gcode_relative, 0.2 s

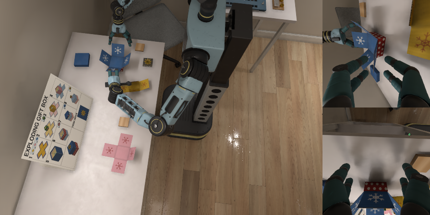R 514 -151 844, -1 33 -95, -100 -5 -1, 112, tips 19 -65 131, 19 64 131, -19 64 131, -19 -64 131. L 497 113 892, 29 -79 -53, -5 54 -84, 34, tips 19 25 131, 19 -25 131, -19 -26 131, -19 25 131. Base. Camera 165 760 2118, 3 -37 -93, -99 -13 2

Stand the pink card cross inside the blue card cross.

T2 G91 G1 X-2.6 Y5.9 Z4.6 A0.0 B0.0 C0.0 S34.9
